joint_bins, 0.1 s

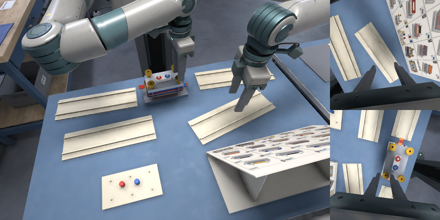R joints 90 -3 -83 115 -87 97 11, 372 125 136, 1 0 -100, -95 -30 0, 37. L joints 92 60 -86 123 -86 94 -26, 497 312 130, 0 0 -100, 100 2 0, 68. Torso joints 656. Base. Camera 861 98 603, -57 -4 -82, 0 100 -5

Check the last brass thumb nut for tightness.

127 128 127 128 127 128 128 74 128 128 128 128 128 128 128 135 128 128 128 128
